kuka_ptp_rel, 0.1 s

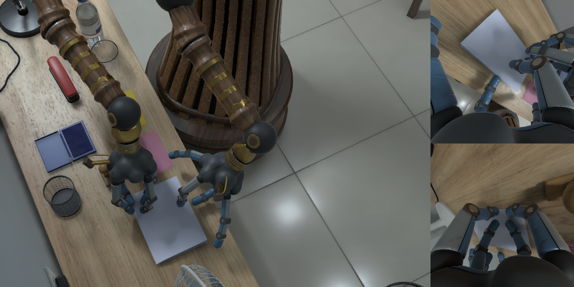R joints 27 50 -94 79 30 -55 -93, 785 20 25, 48 21 -85, -83 41 -36, 27, tips 0 -23 179, 23 0 179, 0 24 179, -23 0 179. L joints -49 56 111 92 -12 -85 71, 736 159 46, 47 -48 -74, 52 -53 67, 34, tips 0 34 179, 139 0 161, 0 -20 179, -139 0 161. Torso joints 482. Camera 1280 398 1606, -42 -13 -90, -31 95 0

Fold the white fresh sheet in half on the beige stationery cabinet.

R: GRIP(33.2)
L: PTP_REL {A1 0.01, A2 -0.41, A3 0.44, A4 2.05, A5 0.44, A6 -2.09, A7 -0.84}
L: GRIP(34.5)
